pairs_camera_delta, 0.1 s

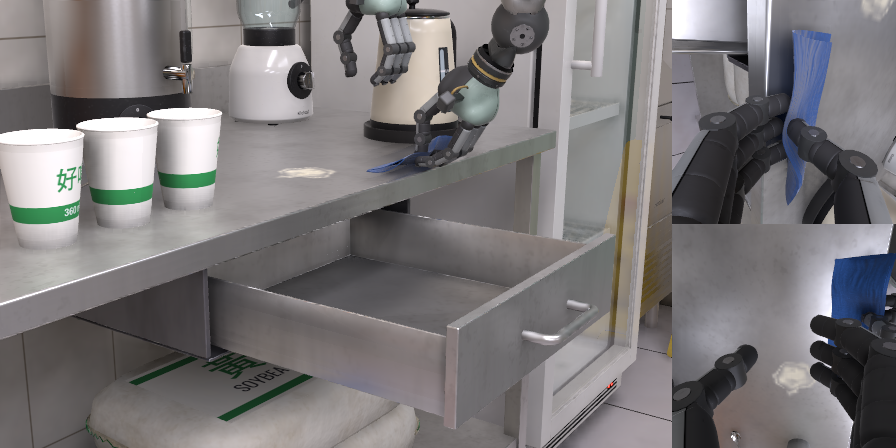R 50 -237 1418, -9 94 32, 80 26 -54, 44, tips 0 -32 145, 23 30 146, 0 30 147, -23 30 146. L 138 -105 1366, -47 69 54, -66 -69 31, 1, tips 0 11 146, 23 -4 147, 0 -8 148, -23 0 146. Camera 1090, 0 -97 -25

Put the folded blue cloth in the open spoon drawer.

R: position x=+0 y=+0 z=+0 grip=+1 thumb thumb_x=+0 thumb_y=+0 thumb_z=+0 index index_x=+0 index_y=+0 index_z=+0 middle middle_x=+0 middle_y=+0 middle_z=+0 ring ring_x=+0 ring_y=+0 ring_z=+0 | L: position x=+7 y=-4 z=-7 rotation rx=-0.1 ry=+0.0 rz=-0.1 grip=-1 thumb thumb_x=+0 thumb_y=-14 thumb_z=-6 index index_x=+0 index_y=+5 index_z=-2 middle middle_x=+0 middle_y=+9 middle_z=-4 ring ring_x=+0 ring_y=+3 ring_z=-1
